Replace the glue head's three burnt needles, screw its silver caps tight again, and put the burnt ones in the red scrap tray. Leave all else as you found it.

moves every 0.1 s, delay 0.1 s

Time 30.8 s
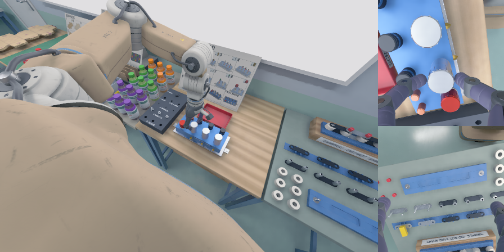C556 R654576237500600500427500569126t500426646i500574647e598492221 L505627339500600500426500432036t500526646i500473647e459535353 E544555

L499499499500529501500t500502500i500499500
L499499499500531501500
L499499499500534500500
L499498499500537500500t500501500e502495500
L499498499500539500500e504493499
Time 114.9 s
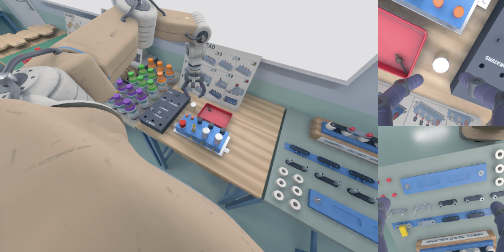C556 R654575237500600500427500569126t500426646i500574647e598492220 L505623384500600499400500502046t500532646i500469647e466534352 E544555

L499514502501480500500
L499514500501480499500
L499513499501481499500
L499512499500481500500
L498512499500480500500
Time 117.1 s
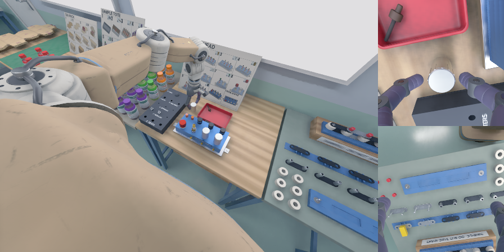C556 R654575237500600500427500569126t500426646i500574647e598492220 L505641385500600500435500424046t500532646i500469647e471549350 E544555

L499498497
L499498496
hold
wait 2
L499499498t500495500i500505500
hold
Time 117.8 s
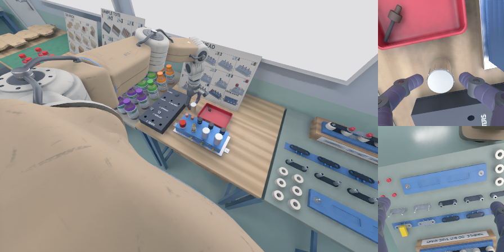C556 R654575237500600500427500569126t500426646i500574647e598492220 L505641385500600500435500424045t500531646i500469647e471549350 E544555

Lt500495500i500505500
Lt500495500i500505500
Lt500495500i500505500
Lt500495500i500505500
Lt500493498i500510497
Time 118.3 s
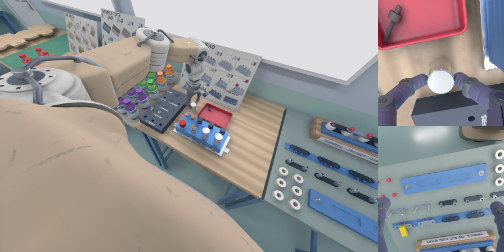C556 R654575237500600500427500569126t500426646i500574647e598492220 L505642385500600500435499424031t500524646i500476647e471549350 E544555

Lt500479491i500530486
Lt500467482i500546472
Lt500464480i500549467
Li500550467
hold
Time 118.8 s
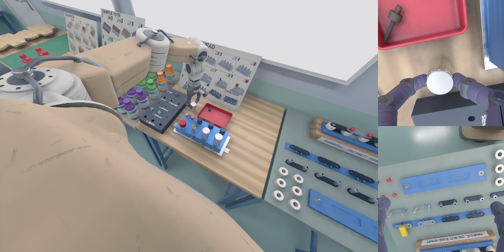C556 R654575237500600500427500569126t500426646i500574647e598492220 L505642385500600500435499424026t500520645i500478646e471549350 E544555

hold
L498490497e499492501
L498482497e495487502
L499476497e495485502
L499474497e498486501
L499471497500500500500e498483501
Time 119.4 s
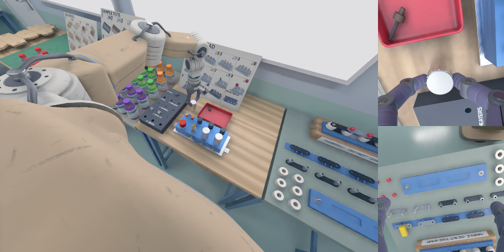C556 R654574237500600500427500569126t500426646i500574647e598491220 L505636385500600500435500424026t500520645i500478646e468544351 E544555

L499468498e499479501
L499466497e500476501
L499464495e500473500
L499463490e497471499
L498468483e493472499
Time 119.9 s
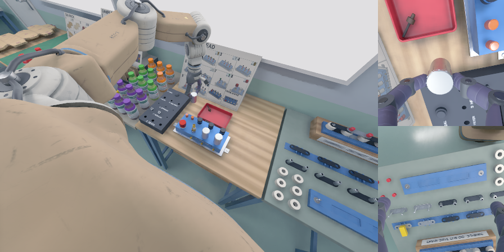C556 R654575237500600500427500569126t500426646i500574647e598492220 L505621384500600500435500424026t500520645i500478646e465533352 E544555

L498475473e489476499
L499482465e487482499
L498491459e488489499
L498494459e491490499
L498496459e495492499
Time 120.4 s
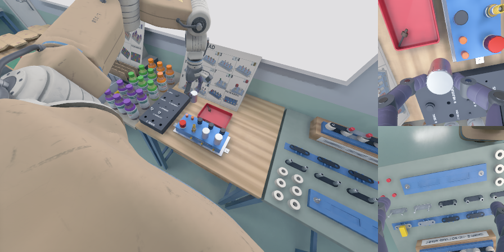C556 R654575237500600500427500569126t500426646i500574647e598492220 L505610369500600501435501424026t500520645i500478646e456521352 E544555

L499497460e498496499
L499498462e500499499
L499497464e502499500
L500496466e504498500
L500497468e507498499
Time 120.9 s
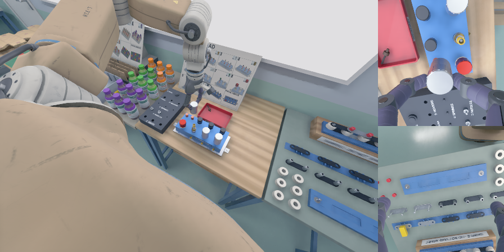C556 R654575237500600500427500569126t500426646i500574647e598492220 L505609351500600501435501424025t500520645i500478646e455519352 E544555

L500502471
L501506476
L500512485
L499514492
L499510498
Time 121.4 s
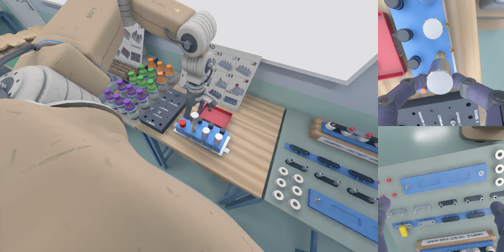C556 R654575237500600500427500569126t500426646i500574647e598492221 L505611339500600500435500424025t500520645i500478646e458520352 E544555

L499503499
hold
hold
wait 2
L500499500
hold
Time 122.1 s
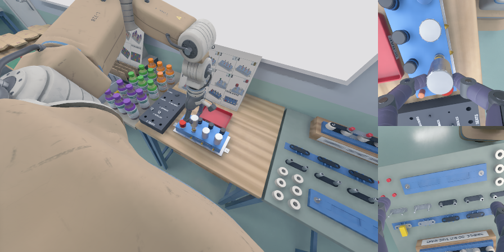C556 R654575237500600500427500569126t500426646i500574647e598492221 L505614339500600500435500424025t500520645i500478646e459522352 E544555

L499499500
hold
hold
L500501500
L500503500
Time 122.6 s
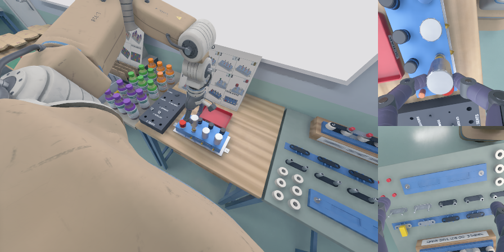C556 R654575237500600500427500569126t500426646i500574647e598492221 L505614339500600500435500424025t500520645i500478646e459522352 E544555

L499505500
L499506500
L499507499
L499507499
L499507499
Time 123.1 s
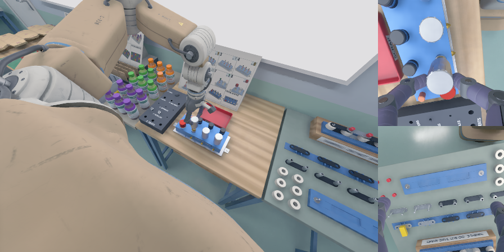C556 R654575237500600500427500569126t500426646i500574647e598492220 L505618339500600500435500424025t500520645i500478646e459525352 E544555

L499507499
L499506499
L499505499
hold
hold
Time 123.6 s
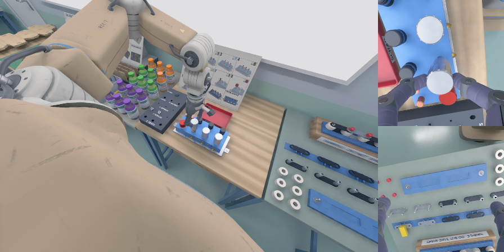C556 R654575237500600500427500569126t500426646i500574647e598492220 L505622339500600500435500424025t500520645i500478646e460527353 E544555

hold
L499500499
L499501499
L499503499
L499503500
L499504499
